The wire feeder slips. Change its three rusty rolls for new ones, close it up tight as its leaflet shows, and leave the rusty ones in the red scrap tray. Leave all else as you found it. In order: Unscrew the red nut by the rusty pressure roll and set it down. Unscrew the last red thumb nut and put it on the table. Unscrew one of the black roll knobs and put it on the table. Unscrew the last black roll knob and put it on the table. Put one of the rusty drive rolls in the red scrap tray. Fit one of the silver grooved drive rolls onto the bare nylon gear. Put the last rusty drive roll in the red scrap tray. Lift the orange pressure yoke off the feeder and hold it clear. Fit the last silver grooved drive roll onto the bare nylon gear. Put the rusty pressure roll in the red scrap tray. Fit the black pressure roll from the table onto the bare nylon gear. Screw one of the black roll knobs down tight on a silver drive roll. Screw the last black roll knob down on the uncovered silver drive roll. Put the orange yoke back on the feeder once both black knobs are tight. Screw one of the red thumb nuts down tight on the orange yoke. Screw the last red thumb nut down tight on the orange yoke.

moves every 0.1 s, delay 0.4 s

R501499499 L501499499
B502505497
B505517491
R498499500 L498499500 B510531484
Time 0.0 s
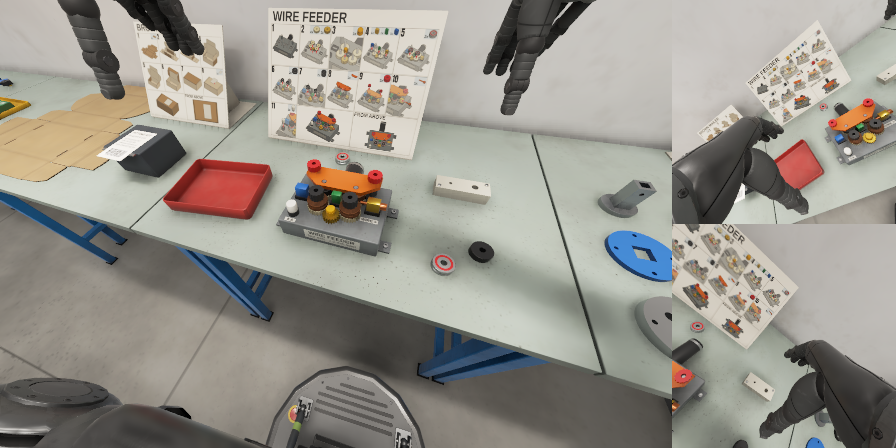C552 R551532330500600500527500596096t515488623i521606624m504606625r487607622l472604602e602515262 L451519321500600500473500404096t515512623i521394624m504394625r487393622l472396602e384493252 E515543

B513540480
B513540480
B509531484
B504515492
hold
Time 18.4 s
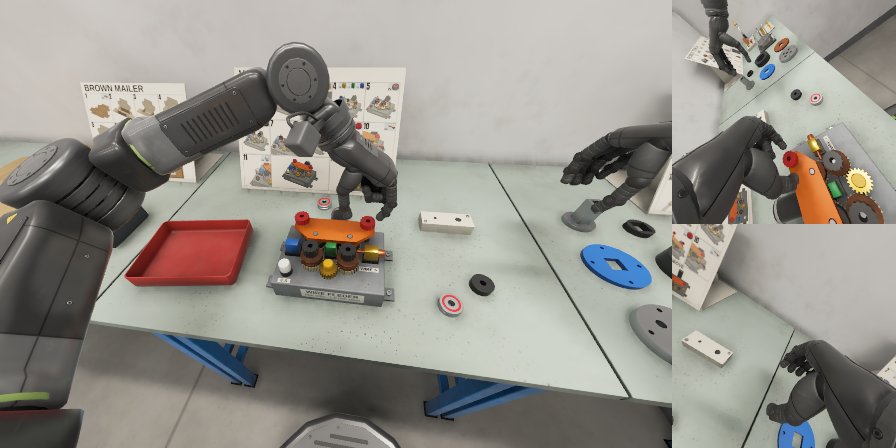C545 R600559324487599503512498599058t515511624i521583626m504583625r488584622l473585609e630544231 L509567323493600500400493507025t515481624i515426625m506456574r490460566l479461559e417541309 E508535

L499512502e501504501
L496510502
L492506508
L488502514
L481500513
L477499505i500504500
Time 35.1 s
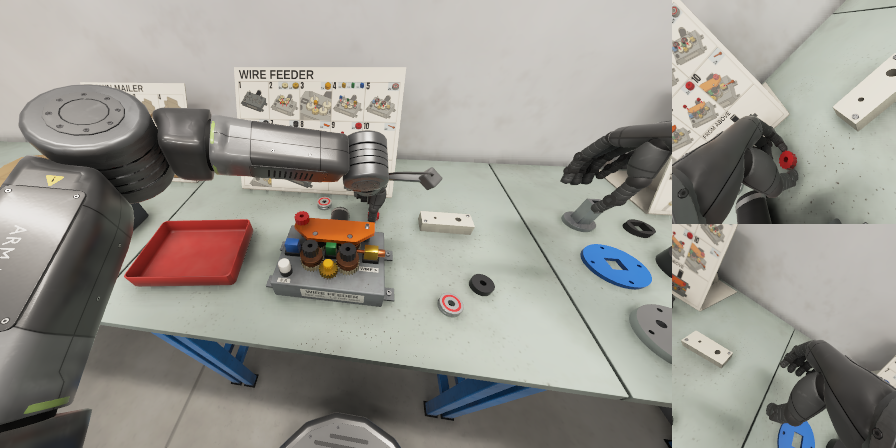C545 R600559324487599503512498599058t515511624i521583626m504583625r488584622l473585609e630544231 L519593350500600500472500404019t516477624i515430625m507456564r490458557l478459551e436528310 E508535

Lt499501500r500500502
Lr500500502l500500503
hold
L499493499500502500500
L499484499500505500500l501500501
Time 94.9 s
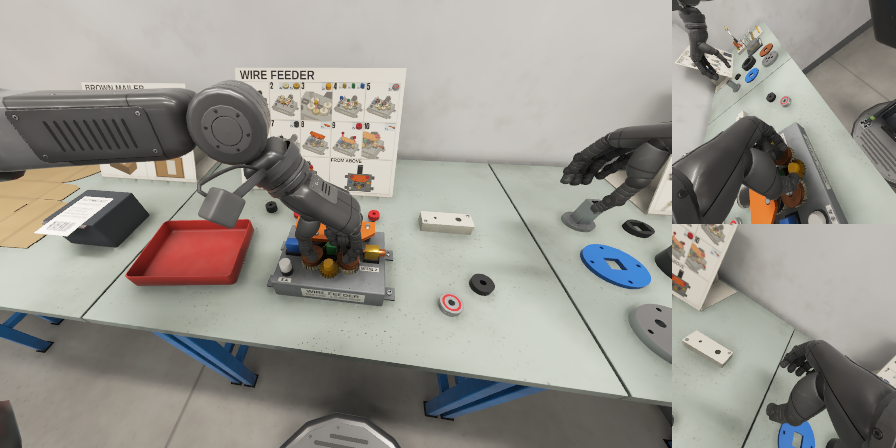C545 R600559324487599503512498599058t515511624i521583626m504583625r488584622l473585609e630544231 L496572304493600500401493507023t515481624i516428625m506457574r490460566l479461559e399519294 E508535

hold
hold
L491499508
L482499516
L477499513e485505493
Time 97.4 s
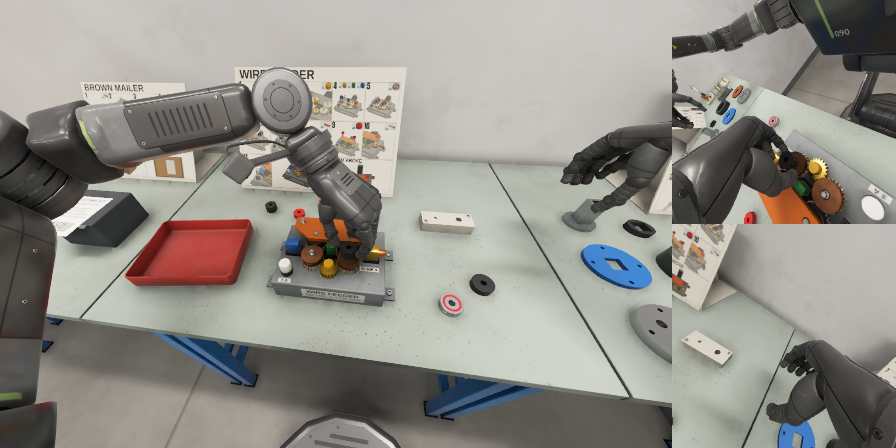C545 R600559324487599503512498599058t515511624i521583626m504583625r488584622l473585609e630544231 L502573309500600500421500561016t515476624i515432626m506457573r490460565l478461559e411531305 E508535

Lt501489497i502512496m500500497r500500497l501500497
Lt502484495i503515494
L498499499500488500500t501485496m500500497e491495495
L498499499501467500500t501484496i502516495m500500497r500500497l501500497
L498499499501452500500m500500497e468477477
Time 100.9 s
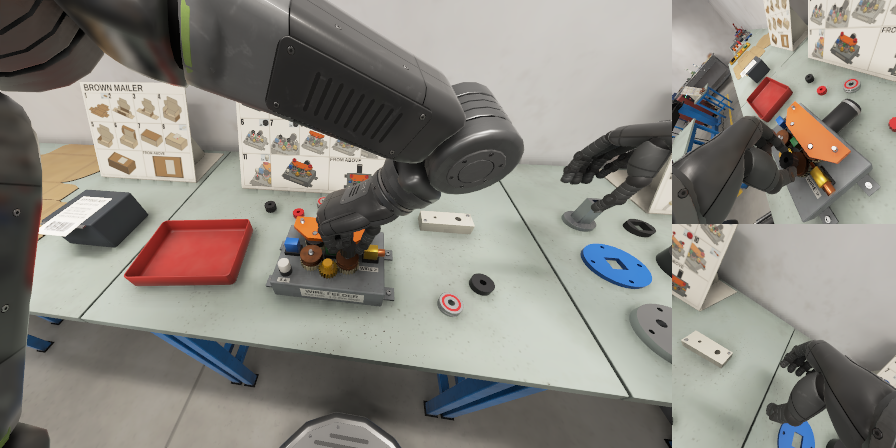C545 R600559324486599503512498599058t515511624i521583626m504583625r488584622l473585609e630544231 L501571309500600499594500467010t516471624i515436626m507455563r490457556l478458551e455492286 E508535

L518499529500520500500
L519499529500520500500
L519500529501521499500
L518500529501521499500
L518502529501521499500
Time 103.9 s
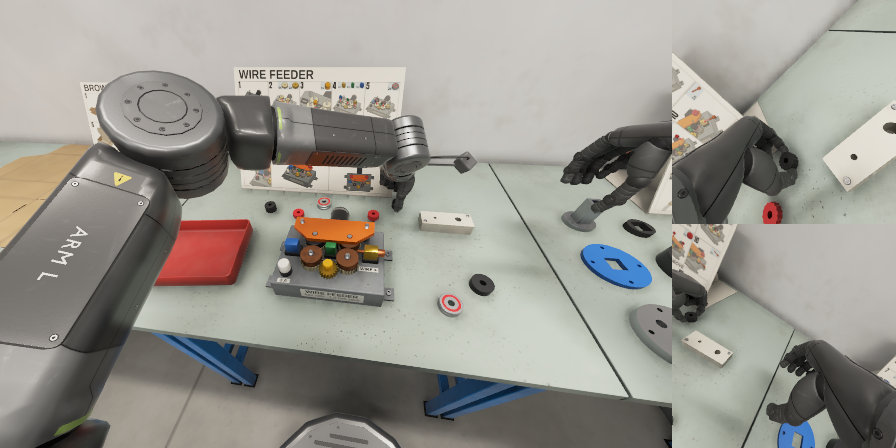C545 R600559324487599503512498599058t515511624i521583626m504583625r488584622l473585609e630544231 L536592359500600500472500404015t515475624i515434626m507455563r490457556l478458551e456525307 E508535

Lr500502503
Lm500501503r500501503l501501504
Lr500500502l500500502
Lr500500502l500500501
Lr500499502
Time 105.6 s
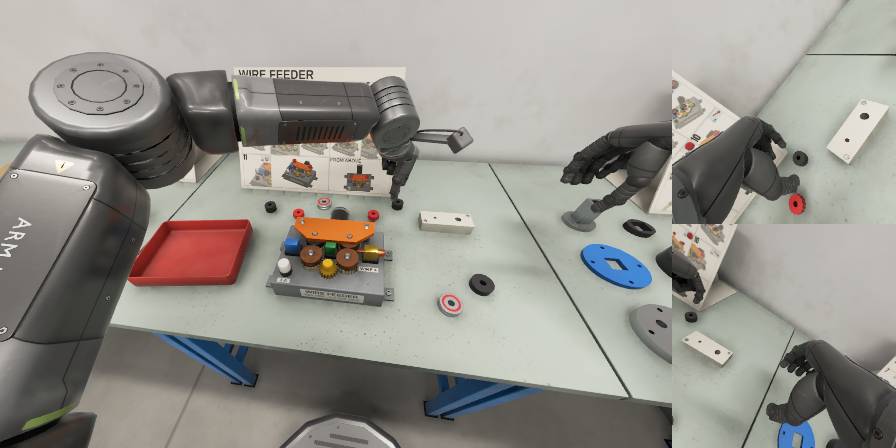C545 R600559324486599503512498599058t515511624i521583626m504583625r488584622l473585609e630544231 L533578355500600500447500415029t515483624i515422626m507457574r490460566l479461559e446521307 E508535

L482485474499520500500
L482487474500520500500
L482490473500521500500
L481492472499521500500e477506496
L480494471499520500500e477508496
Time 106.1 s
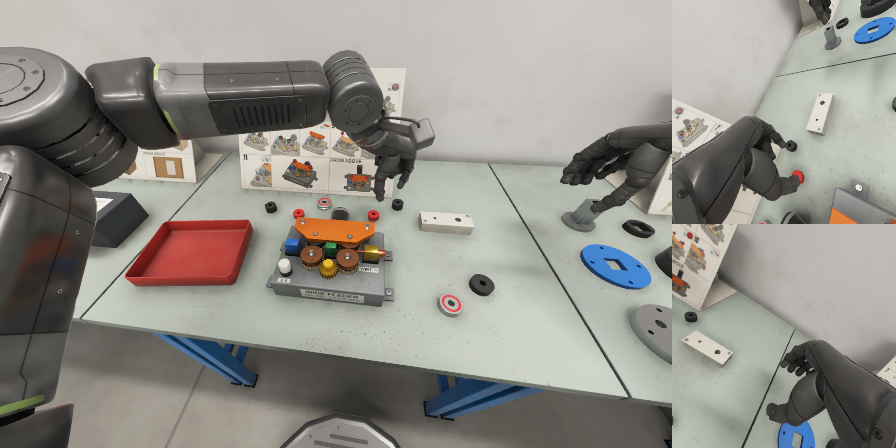C545 R600560324486599503512498599058t515511624i521583626m504583625r488584622l473585609e630544231 L524570342500600501420500440029t515484624i515422626m507457574r490460566l479461559e430520306 E508535

L481495471499520500500e480510497
L480498471499520500500e480512497
L480499471500520500500
L480499470500521500500
L480499471499521500500
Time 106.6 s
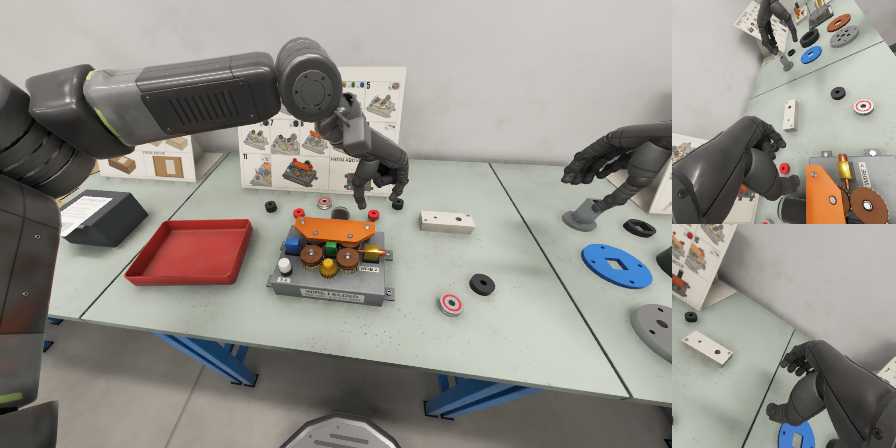C545 R600559324486599503512498599058t515511624i521583626m504583625r488584622l473585609e630544231 L515565329500600501404500471029t515484624i515422626m507457574r490460566l479461559e417522304 E508535

L481500472499520500500
L482503474499519501500
L488510482500516501500
L494516491499512500500e498511502
L498513497499506500500
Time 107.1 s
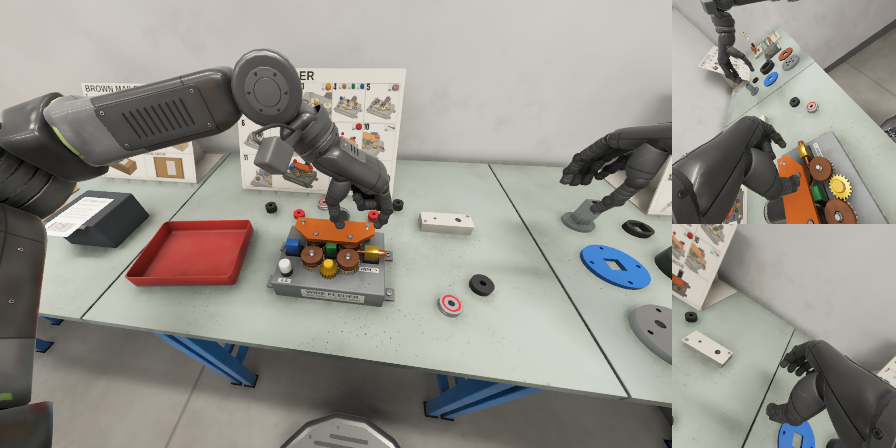C545 R600560324486599503512498599058t515511624i521583626m504583625r488584622l473585609e630544231 L505566315501600500400501507029t515484624i515422626m507457574r490460566l479461559e407529303 E508535

L499505500
hold
hold
hold
hold
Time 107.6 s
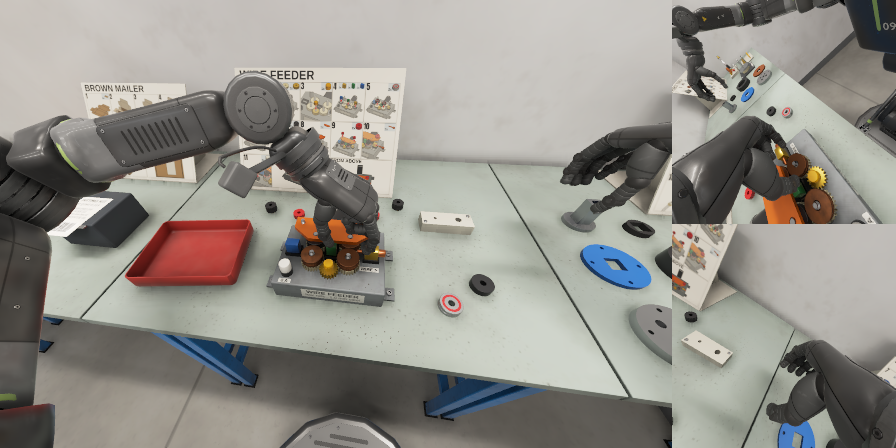C545 R600560324486599503512498599058t515511624i521583626m504583625r488584622l473585609e630544231 L501571309500600500404500528029t515484624i515422626m507457574r490460566l479461559e404534303 E508535

L499505499
L500511499
L500513499
L499512499t500496500i500503500
L499511499t500494500i500505500
L499510499t500494500i500505500
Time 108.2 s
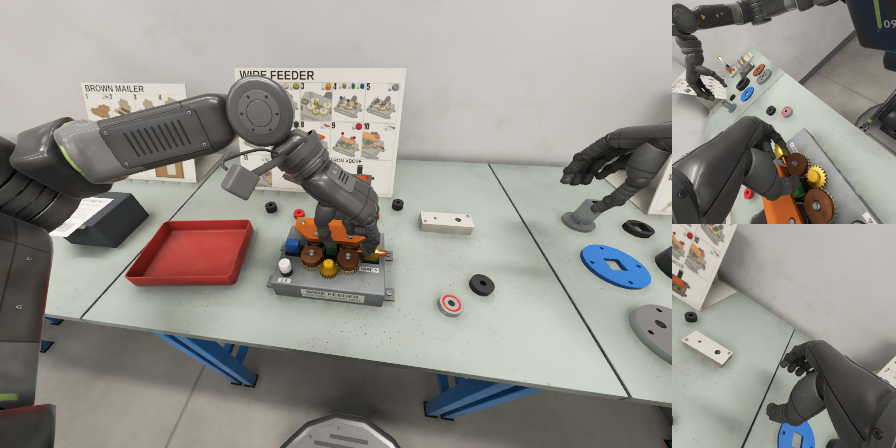C545 R600560324487599503512498599058t515511624i521583626m504583625r488584622l473585609e630544231 L502572309500600500404500528029t515484624i515422626m507457574r490460566l479461559e404535303 E508535

L499506499t500495500i500506500
Lt500501500i500506500
Li499503500
Lt501495499i501506499
Lt501487498i501509498m500500497r500500497l500500498
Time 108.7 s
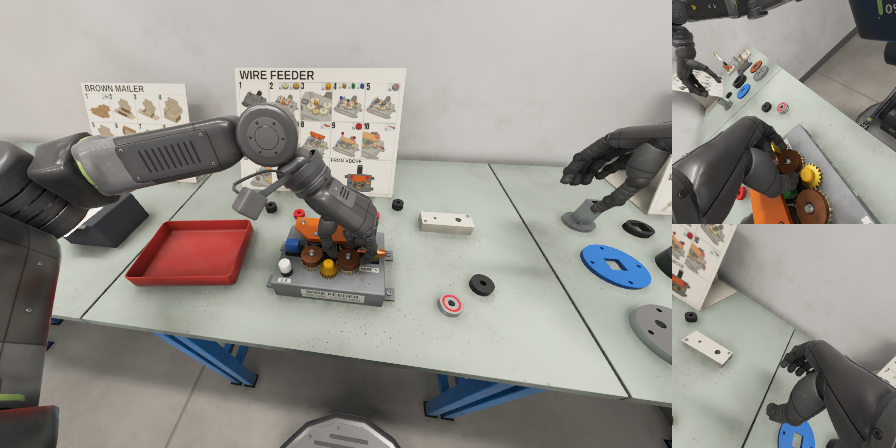C545 R600560324487599503512498599058t515511624i521583626m504583625r488584622l473585609e630544231 L502579309500600500404500528022t515479624i515427626m507457574r490460566l479461559e404538304 E508535

Lt501483496i502513496l501500497
Lt501484497m500500497r500500497
Li502515496m500500497r500500497l501499497
Lt501485497m500500497r500500497
L499494499m500500497r500500497l500500498
L499486499m500500497r500500497l500500498
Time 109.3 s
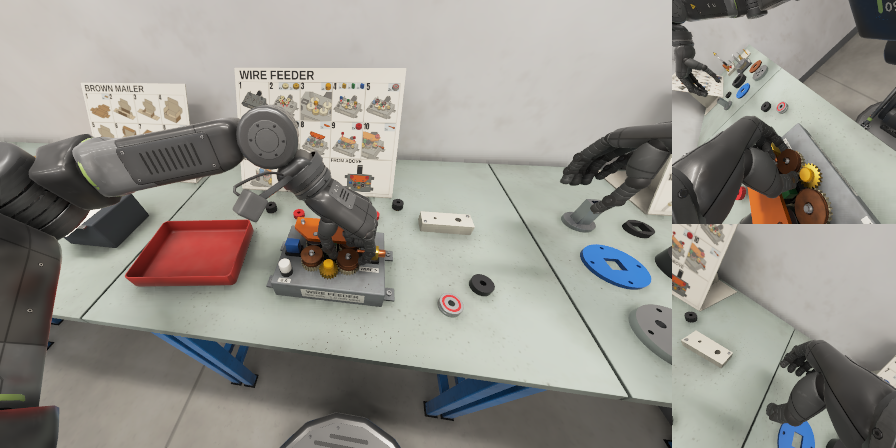C545 R600560324487599503512498599058t515511624i521583626m504583625r488584622l473585609e630544231 L502579309500600500404500528020t515478624i515430626m507457572r490460564l479461558e404538304 E508535

L499477499500499500500
L499471499500497500500m500500497r500499497l500499498e501484497
L489472501500492500500e490485491
L473479503500487500500e476490483
L457487505500485500500m500499498r499499499l500499499e462499475
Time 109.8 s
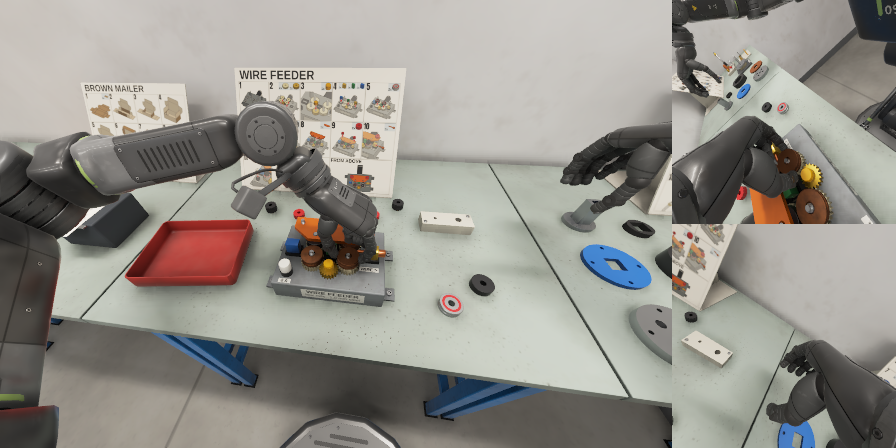C545 R600560324487599503512498599058t515511624i521583626m504583625r488584622l473585609e630544231 L502577309500600500404500528019t515478624i516430625m507457567r490460560l479460554e404538303 E508535

L447494506500484500500e456503468
L443497507500483500500
L443499507500483500500m500499499r500498499l500500499
L444501507500483500500
L444502507500483500500
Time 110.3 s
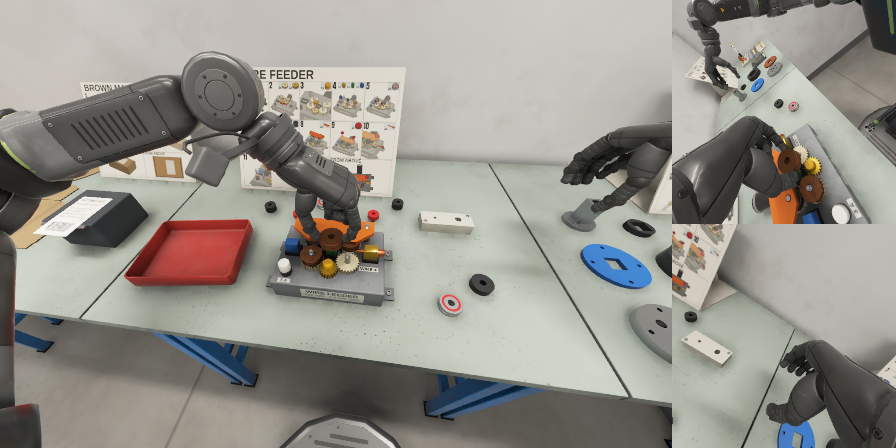C545 R600559324486599503512498599058t515511624i521583626m504583625r488584622l473585609e630544231 L492566310500600500401500512019t515478624i516430625m507457564r490459557l479459552e395532297 E508535

L443504507500483501500
L444507507500484501500
L445510506500484501500
L446512507500484501500
L446513507500483500500
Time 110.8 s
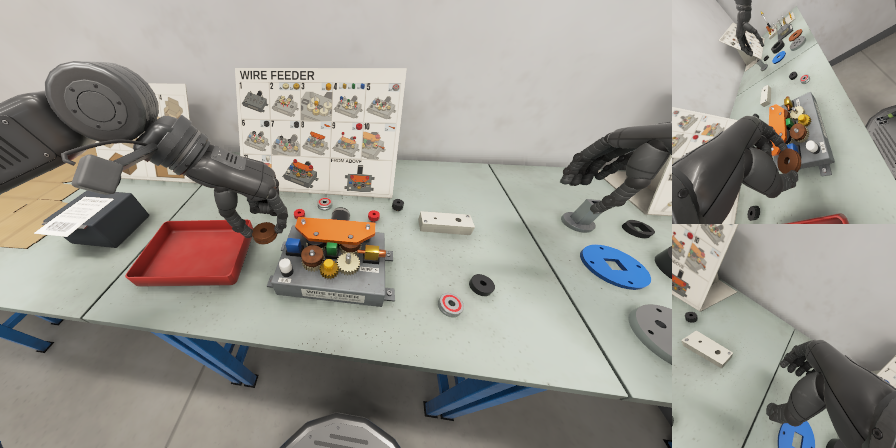C545 R600560324487599503512498599058t515511624i521583626m504583625r488584622l473585609e631544231 L465566315501600500402501482020t515478624i516430625m507455562r490457556l478458551e374539278 E508535

L446515507500483500500
L446514506500483501500
L446514506500483501500
L455514505500486501500
L470514503500490500500
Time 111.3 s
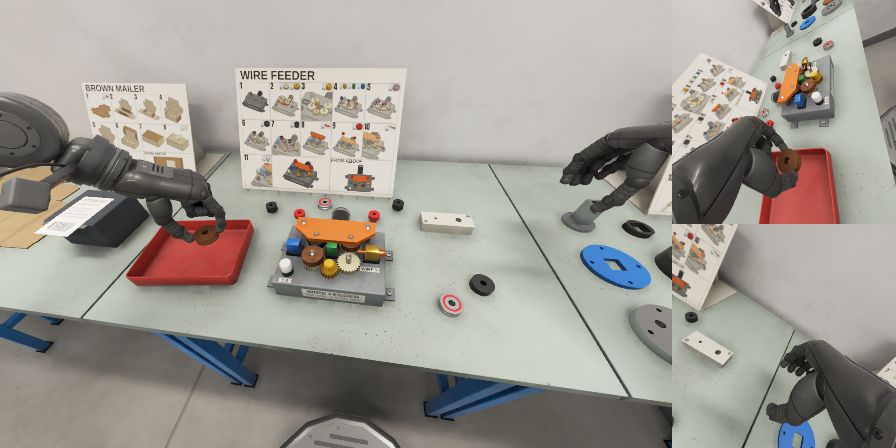C545 R600559324487599503512498599058t515511624i521583626m504583625r488584622l473585609e631544231 L437572320500600500411500454020t515478624i516430625m507455562r490457556l478458551e363547258 E508535

L485511502500494500500e498505490
Le499504496
L500500500
L501498499501500501500
hold
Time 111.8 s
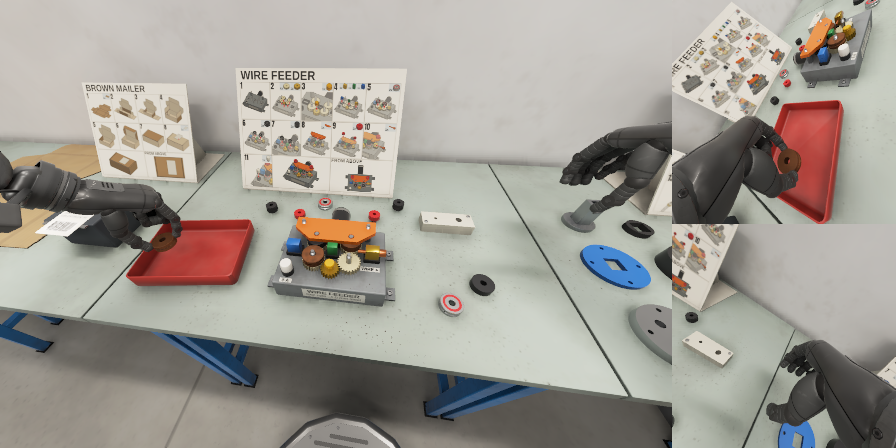C545 R600559324487599503512498599058t515511624i521583626m504583625r488584622l473585609e631544231 L413580323500600499426500433020t515478624i516430625m507455562r490457556l478458551e360552243 E508535

hold
hold
hold
hold
L501499500
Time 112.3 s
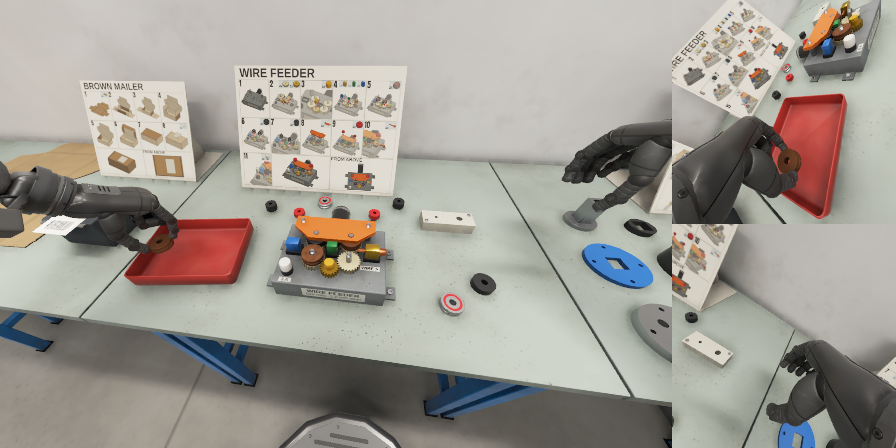C545 R600559324487599503512498599058t515511624i521583626m504583625r488584622l473585609e631544231 L412581323500600500427500431020t515478624i516430625m507455562r490457556l478458551e359552242 E508535

L502499500
hold
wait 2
L500506499
L500515498
L500520498
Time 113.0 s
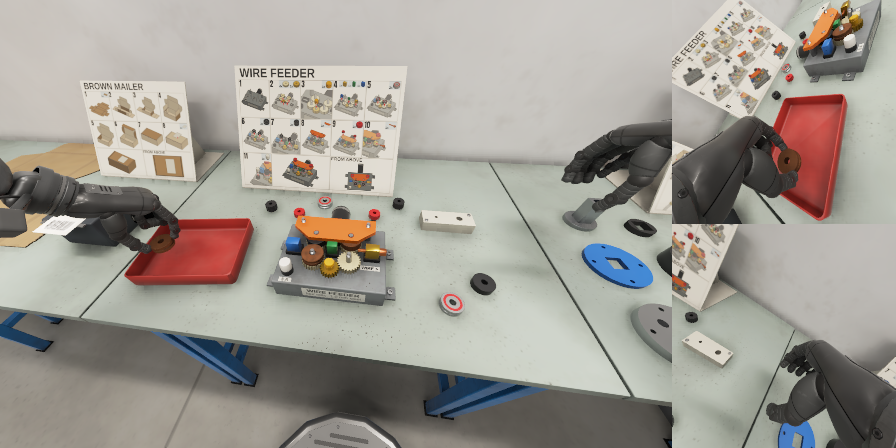C545 R600559324487599503512498599058t515511624i521583626m504583625r488584622l473585609e631544231 L412581323500600500427500431020t515478624i516430625m507455562r490457556l478458551e360552242 E508535

L500519498
L500515499
L500511499t501488498i501511498
Lt500496499i500504499
L501501499t500501500i500499500
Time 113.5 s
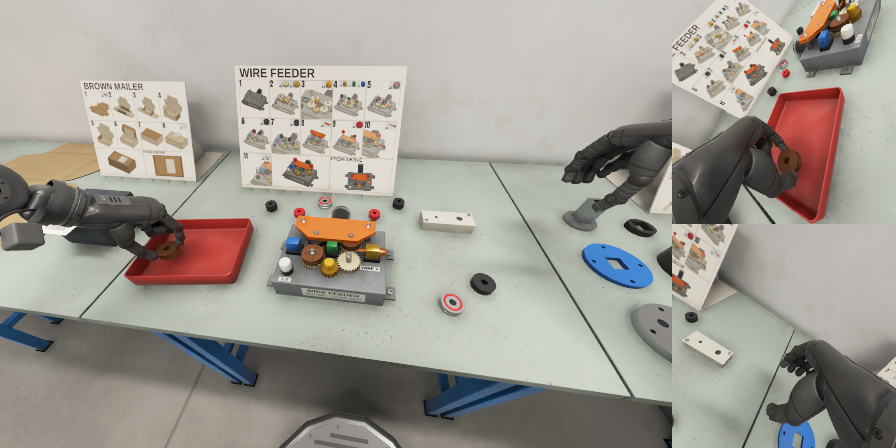C545 R600559324487599503512498599058t515511624i521583626m504583625r488584622l473585609e631544231 L412587323500600500427500431020t515478624i516430625m507455562r490457556l478458551e359552241 E508535

Lt500502500
Lt500502500i500498500
Lt500502500i500498500
Lt500504500i500496500
Lm500501502r500501502l500501501
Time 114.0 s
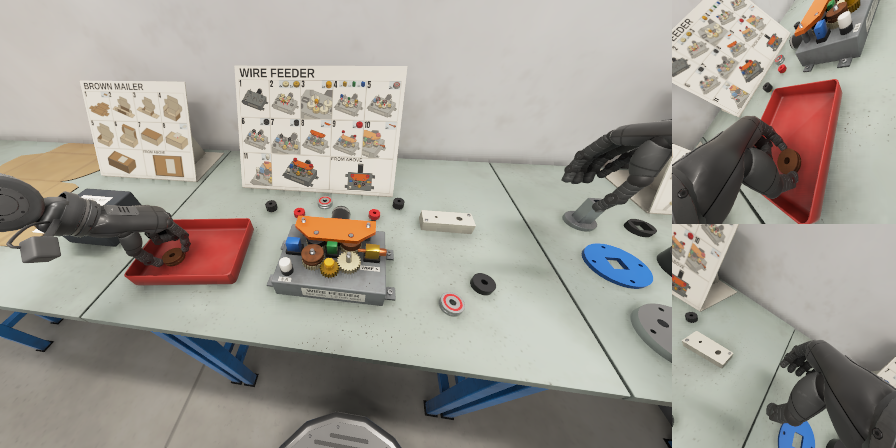C545 R600559324487599503512498599058t515511624i521583626m504583625r488584622l473585609e631544231 L412592323500600500427500431022t515479624i515428625m507455562r490457556l478458551e359552239 E508535

Lm500501507r500502504l500501504
Lm500501509r500503505l501502506
Lm500501507r500501506
Lm500500505l500500502
Lr500499503l500500502
Lm500500502r500500502
Lr500500502
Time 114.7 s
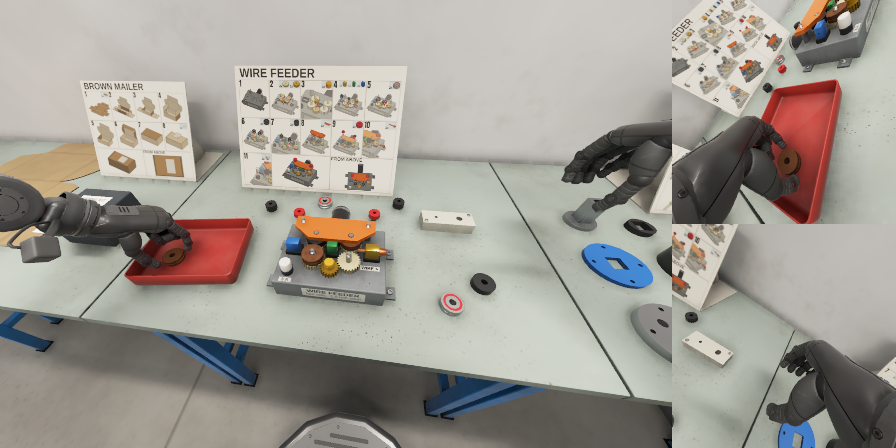C545 R600559324487599503512498599058t515511624i521583626m504583625r488584622l473585609e631544231 L412592323500600500427500431028t515483624i515424625m507456570r490459560l478460555e359552240 E508535

Ll500500502
L500493500500501500500r500501501
L502482500500502500500r500501501l501500501
L509474504500504500500t501502500i500497500
L519472510500505500500
L532478517500506500500t500501500i500498500
L542486523500506500500
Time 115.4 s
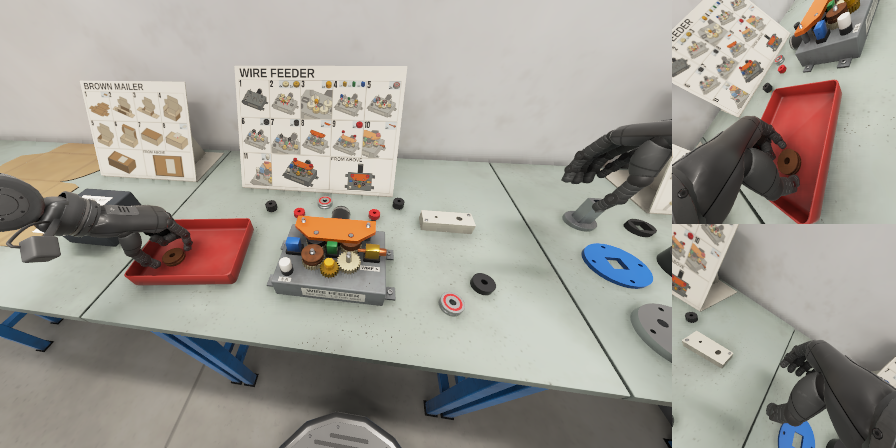C545 R600559324487599503512498599058t515511624i521583626m504583625r488584622l473585609e631544231 L412591323500600500427500432028t515484624i515424625m507457574r490459565l478461559e359552240 E508535

L548494526500506500500
L551497527500506500500
L552498527500506500500e521490549
L552497527500506500500
L551496527501507500500
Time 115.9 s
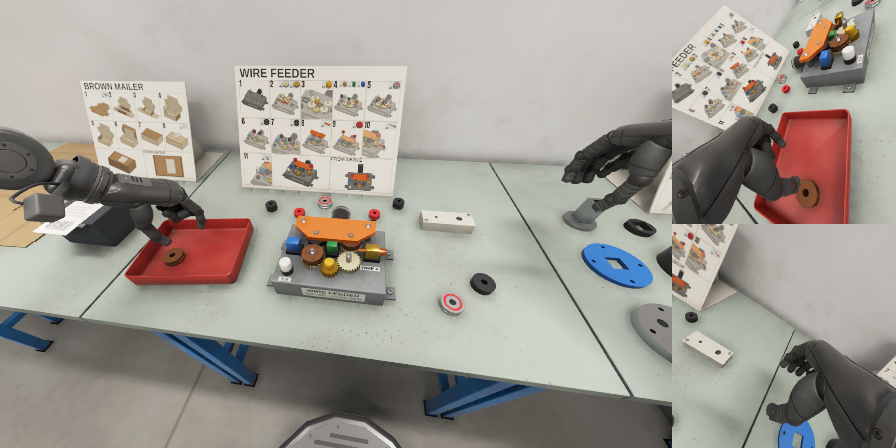C545 R600559324487599503512498599058t515511624i521583626m504583625r488584622l473585609e631544231 L424580329500600500421500438031t515485624i515421625m507457574r490460566l479461559e362550254 E508535

L551497527501507500500
L551497527501506499500
L550497527501506499500e539493540
L550497527501506499500
L550496527501506500500
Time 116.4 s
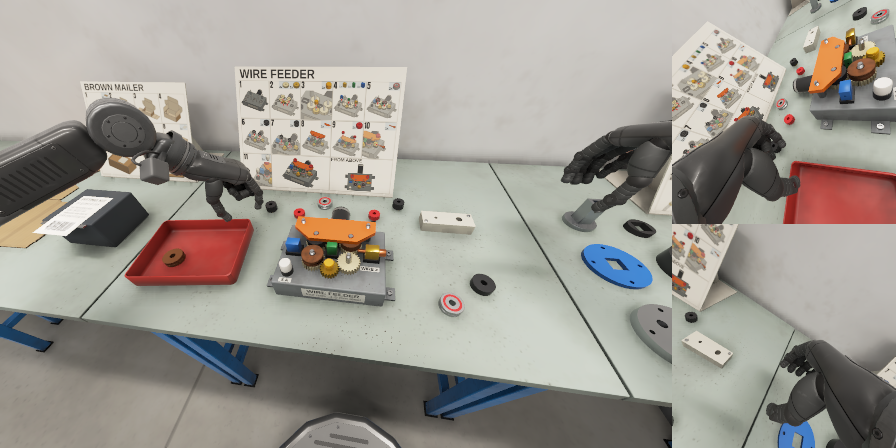C545 R600559324487599503512498599058t515511624i521583626m504583625r488584622l473585609e631544231 L450579343499600499415499447031t515485624i515421625m507457574r490460566l479461559e374546279 E508535

L549499526501506500500
L545504524501506500500
L532511517501505500500
L516519508e517507509
L503519502500502499500e503507502
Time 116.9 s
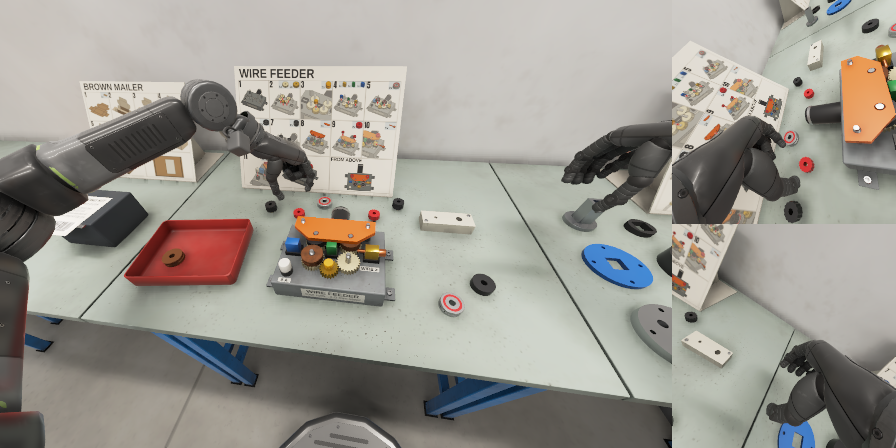C545 R600559323487599503512498599058t515511624i521583626m504583625r488584622l473585609e631544231 L476578357500600499410500457031t515485624i515421625m507457574r490460566l479461559e395543299 E508535

L498510499e499505500
hold
L499498499501500500500
hold
hold
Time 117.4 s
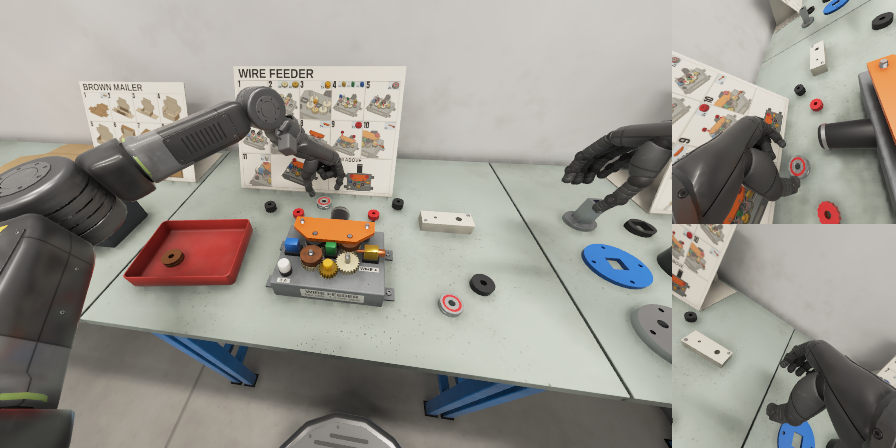C545 R600559323487599503512498599058t515511624i521583626m504583625r488584622l473585609e630544231 L491585364500600500407499464031t515485624i515421625m507457574r490460566l479461559e409545307 E508535

hold
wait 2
L498499499
L497499499
hold
hold
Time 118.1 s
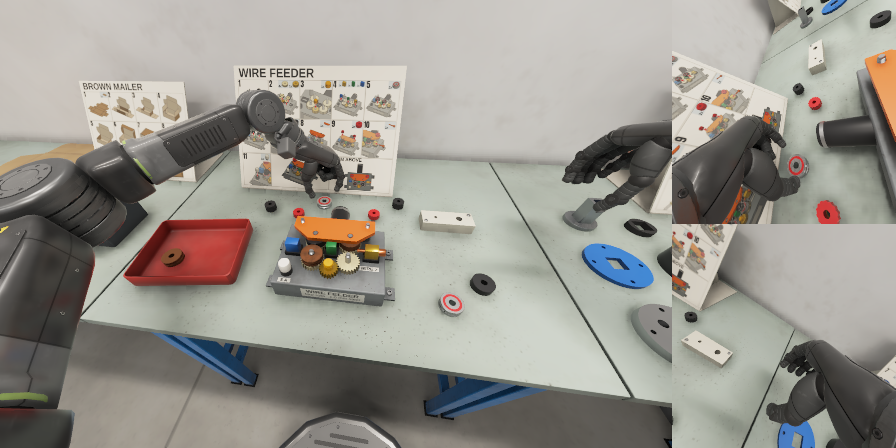C545 R600559323487599503512498599058t515511624i521583626m504583625r488584622l473585609e630544231 L491585364500600500406500465031t515485624i515421625m507457574r490460566l479461559e409545307 E508535

hold
L498507498
L497514498t500497500i500503500
L497518498t500495500i500505500
L499515499t500495500i500505500
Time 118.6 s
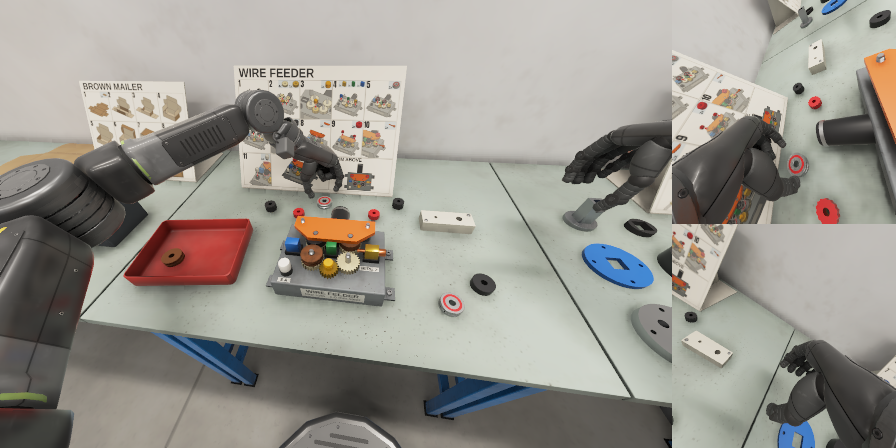C545 R600559323487599503512498599058t515511624i521583626m504583625r488584622l473585609e630544231 L490585364500600500406500465031t515485624i515421625m507457574r490460566l479461559e409545306 E508535

L499510499t500495500i500505500
Lt500496500i500502500
Lt500496500i500499500
Lt500499500
Lt500496499i500506499
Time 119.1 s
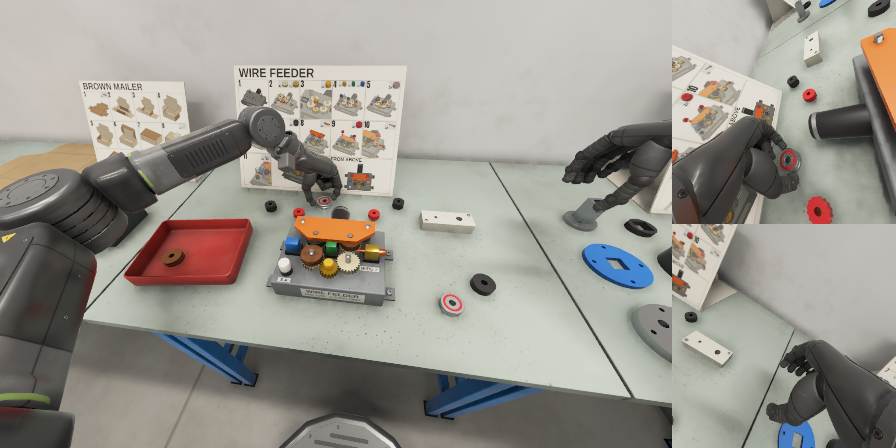C545 R600559323487599503512498599058t515511624i521583626m504583625r488584622l473585609e630544231 L490592363500600500406500465024t515481624i515426625m507457574r490460566l479461559e408549306 E508535

Lt501491498i501512498m500500497r500500497l500500498
Lt501487497i502516497
Lt501487497m500500497r500500497l501500497
Lt501486497m500500497r500500497
L499491499500501500500i501514497m500500497r500500497l501500498
L500480498500504500500m500500497r500500497l500500498
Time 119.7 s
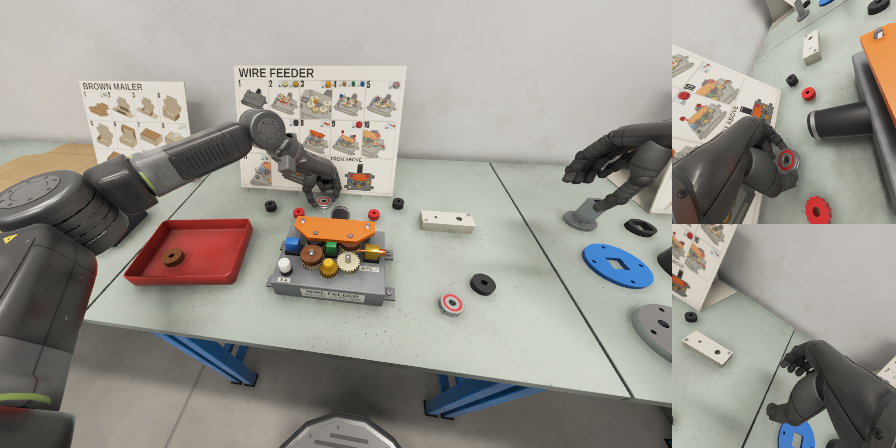C545 R600559323487599503512498599058t515511624i521583626m504583625r488584622l473585609e630544231 L489593363500600500406500465020t515477624i515428625m507457572r490460564l479460558e407549306 E508535

L501466494500508500500m500500497r500500497l500500498
L502458486500511500500e506483502
L504456477500513500500m500500497r500499497l500499498e502481499
L507460466500514500500e498483497
L509467457500514500500e495487496
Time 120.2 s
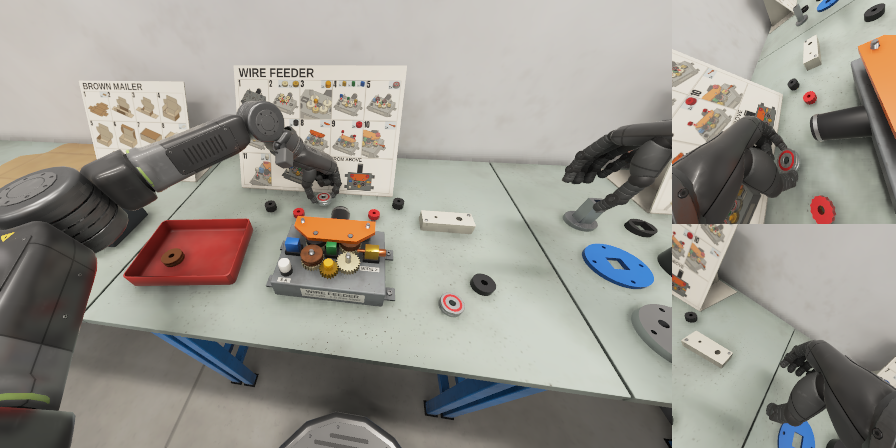C545 R600559323487599503512498599058t515511624i521583626m504583625r488584622l473585609e630544230 L490588363500600500405500468019t515477624i515429625m507457568r490460560l479460555e408548306 E508535

L510473451500514500500m500499498r499499499l500499498e493490495
L512480447499514500500e493493495
L512487445499514500500e495497497
L512493444499514500500m500499500r500498499e497497498
L512496444500514500500e497498498
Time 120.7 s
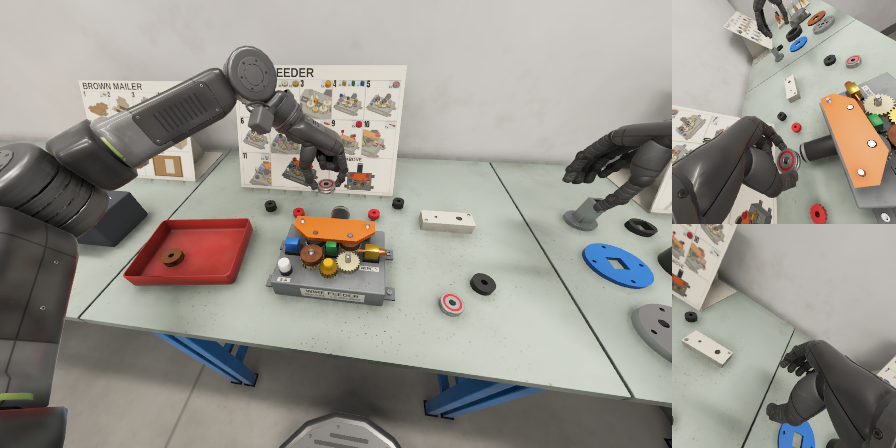C545 R600559323486599503512498599058t515511624i521583626m504583625r488584622l473585609e630544231 L493569348500600501400500491019t515477624i515429625m507457564r491459557l479459552e407540305 E508535

L512500445500513500500e501499500
L511505451499513499500e501502501
L508511464499511499500e501506502
L503516483499507500500
L500515495
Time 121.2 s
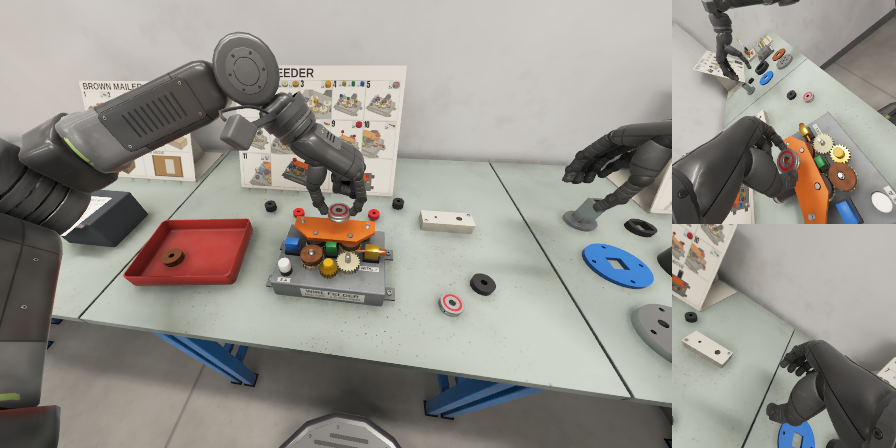C545 R600559323486599503512498599058t515511624i521583626m504583625r488584622l473585609e630544231 L499565320499600501401499515020t515477624i515429625m507455563r490457556l478459551e405537304 E508535

hold
hold
hold
hold
hold
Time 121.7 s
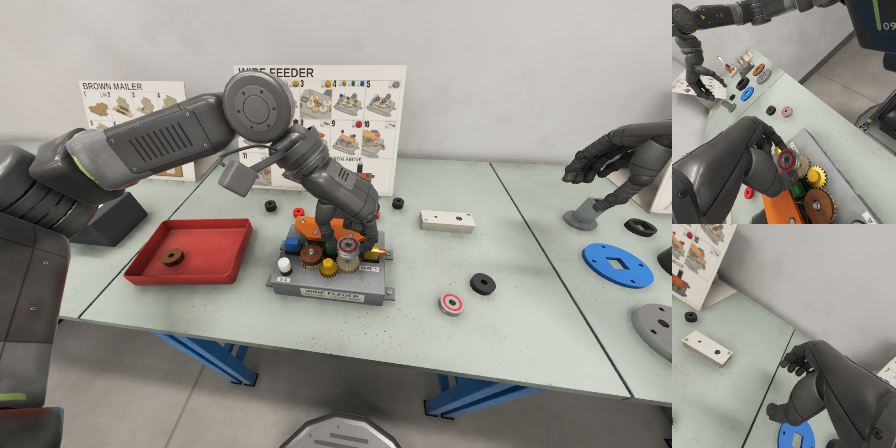C545 R600559323487599503512498599058t515511624i521583626m504583625r488584622l473585609e630544231 L501571308499600500404500528020t515477624i515429625m507455563r490457556l478459551e405540304 E508535

L499499500
L499501500
L499504500
L499505499
L499505499
L499505499
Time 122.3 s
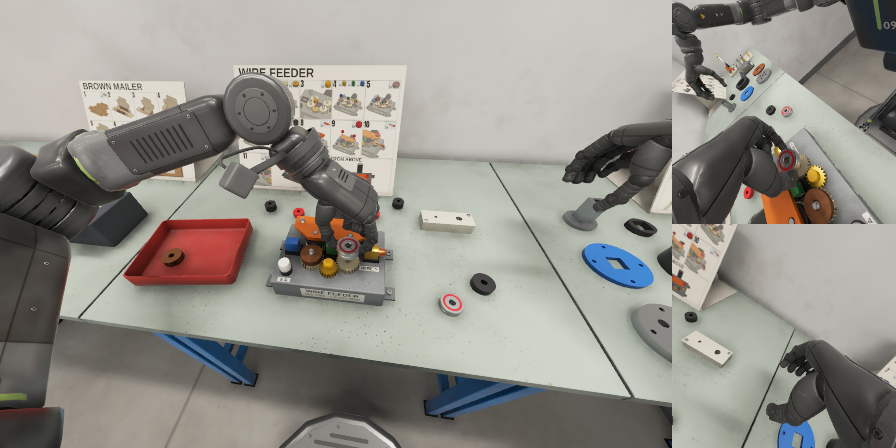C545 R600559323487599503512498599058t515511624i521583626m504583625r488584622l473585609e630544231 L501571308500600500404500527020t515477624i515429625m507455563r490457556l478459551e405540304 E508535

L499505500t500486497
L499505500
L499504499
L499505499
L499507499
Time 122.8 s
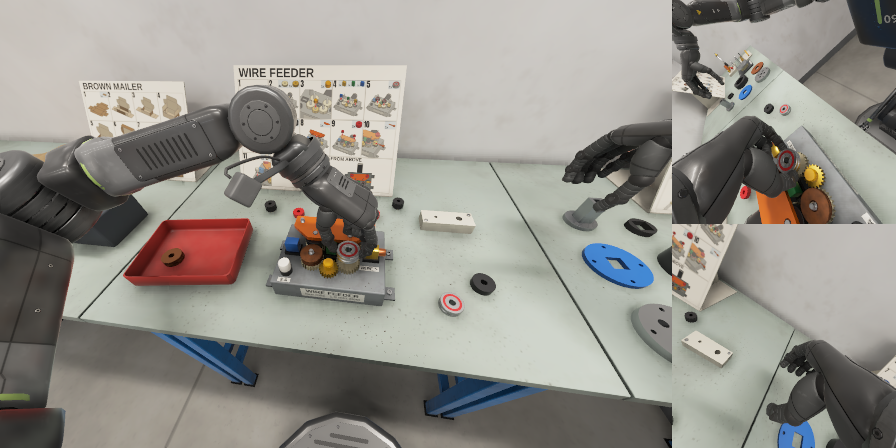C545 R600559323487599503512498599058t515511624i521583626m504583625r488584622l473585609e630544231 L501574309500600500404500528020t515477624i515429625m507455563r490457556l478459551e405542304 E508535

L499498499
hold
hold
hold
hold
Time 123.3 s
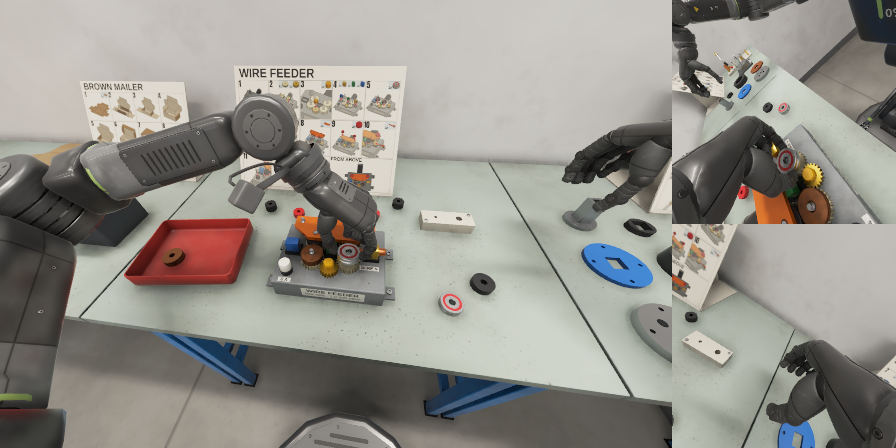C545 R600559324487599503512498599058t515511624i521583626m504583625r488584622l473585609e630544231 L501577309499600500404500528020t515477624i515429625m507455563r490457556l478459551e405543305 E508535

hold
L500499499
L501500499
L501502499
L500503500
L499505500
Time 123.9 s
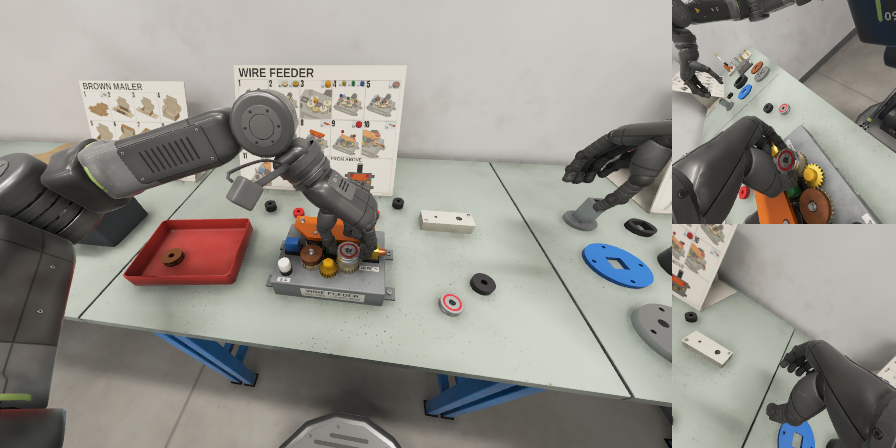C545 R600559323487599503512498599058t515511624i521583626m504583625r488584622l473585609e630544231 L502575309500600500404500527020t515477624i515429625m507455563r490457556l478459551e405543305 E508535

L499507500
L499498499
hold
hold
hold
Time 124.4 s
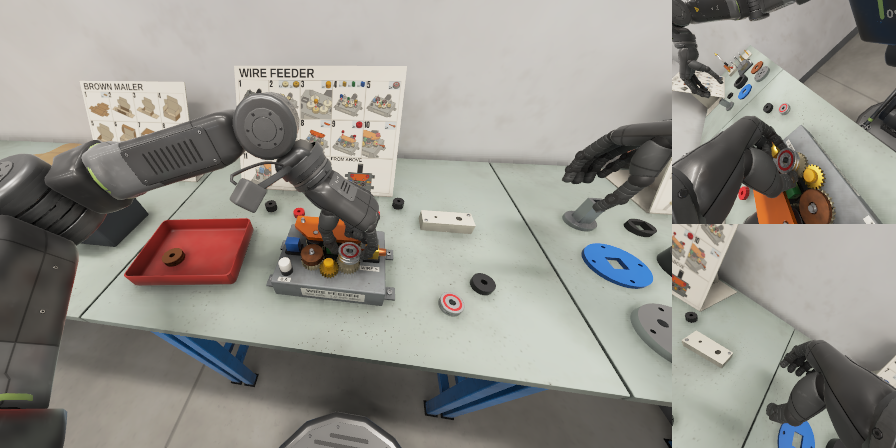C545 R600559323487599503512498599058t515511624i521583626m504583625r488584622l473585609e630544231 L502576309500600500404500527020t515477624i515430625m507455563r490457556l478459551e405543305 E508535

hold
hold
L499496500
L499493499
hold
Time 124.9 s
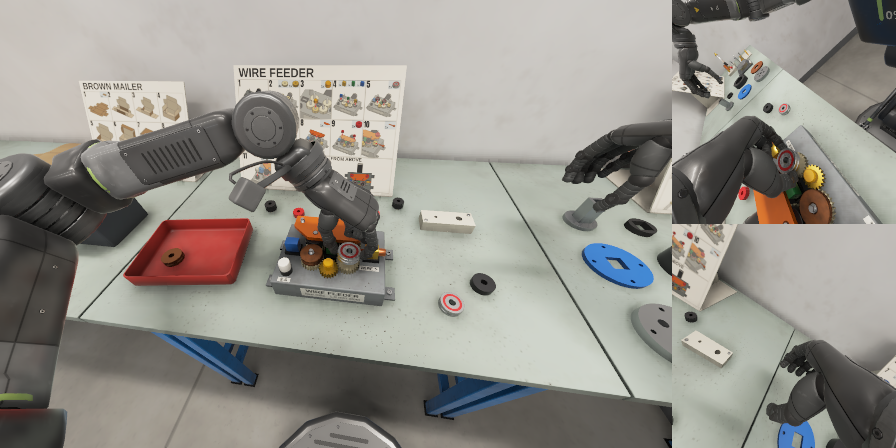C545 R600559323487599503512498599058t515511624i521583626m504583625r488584622l473585609e630544231 L502575309500600500404500527020t515477624i515430625m507455563r490457556l478459551e405543305 E508535

hold
hold
hold
hold
L498499500501500498500
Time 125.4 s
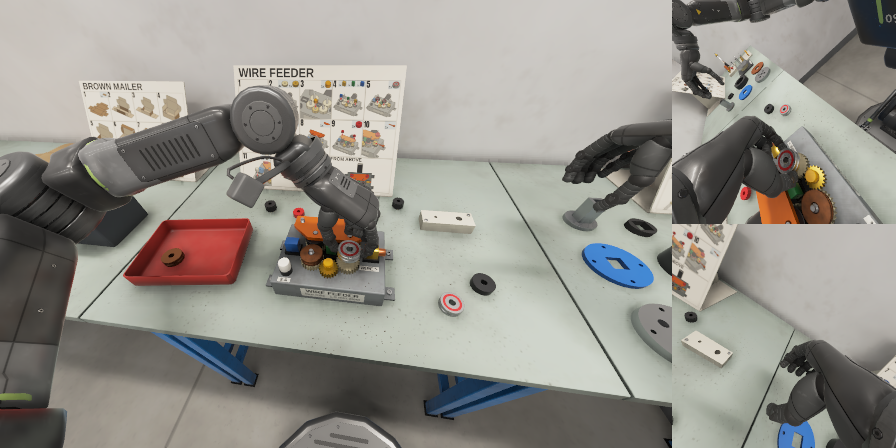C545 R600559323487599503512498599058t515511624i521583626m504583625r488584622l473585609e630544231 L502574308500600500404500528020t515477624i515430625m507455563r490457556l478459551e405542305 E508535

L497501499501500495500
L497503499501500495500
L497504499501500497500
L499504499501500498500
L499504499
L499504499
L499504500
L499504500
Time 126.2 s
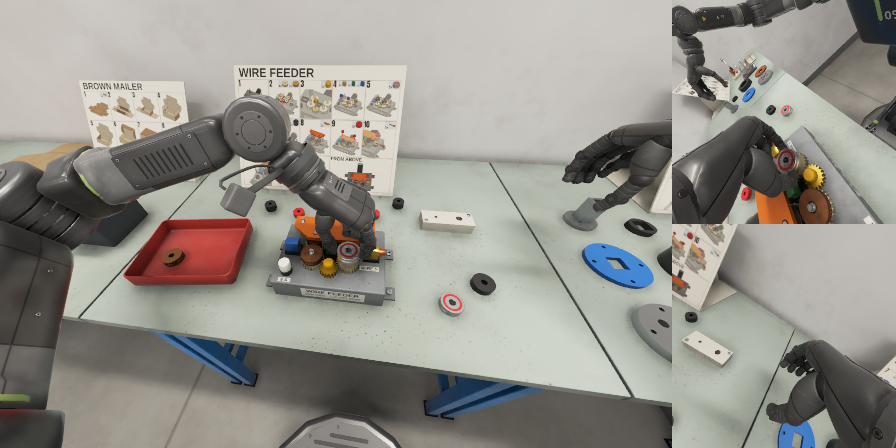C545 R600559323487599503512498599058t515511624i521583626m504583625r488584622l473585609e630544231 L502575309505600501404505528020t515477624i515430625m507455563r490457556l478459551e403545304 E508535

L499504500
L499503499t500492499i501506499
Lt499500500i500501500
L499500500t500501500i500499500
Lt500501500i500498500
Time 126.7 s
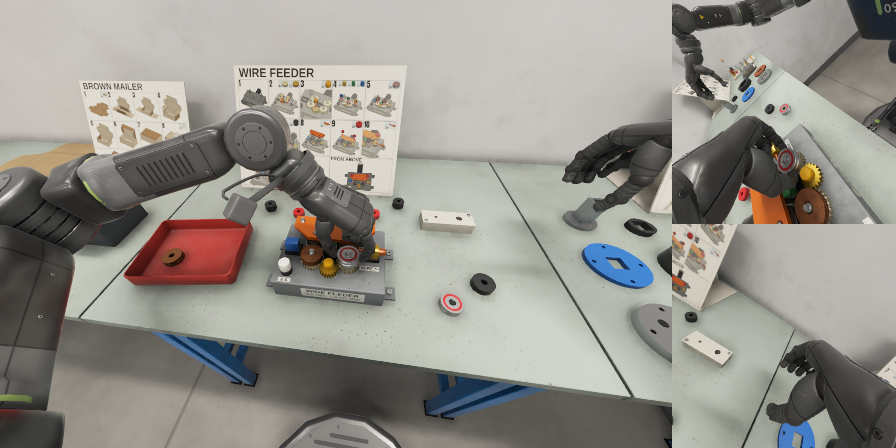C545 R600559323487599503512498599058t515511624i521583626m504583625r488584622l473585609e630544231 L502578309506600501404505528020t515477624i515430625m507455563r490457556l478459551e402547304 E508535

Lt500502500i500498500
Lt500503500i500497500
Lt500504500i500497500
Lm500501504r500500503l500500502
Lm500500506r500501504l500501503
Li500499500m500500506r500502507l501502506
